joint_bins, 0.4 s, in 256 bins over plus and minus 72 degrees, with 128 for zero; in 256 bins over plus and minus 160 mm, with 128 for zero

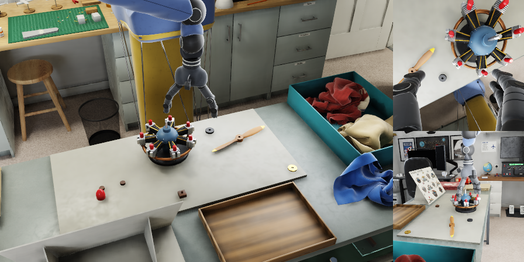R joints 109 30 -116 118 -71 7 -62, 654 -120 152, 0 -4 -100, -54 -84 4, 149, tips 0 -87 177, 15 85 179, -15 85 179. Torso joints 729. Base. Camera 1807 -510 1014, -74 26 -62, 35 94 -1

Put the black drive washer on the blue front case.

118 115 129 122 131 125 136 198 128 135 128 128 117 128 128 117 128 128 128 128 128
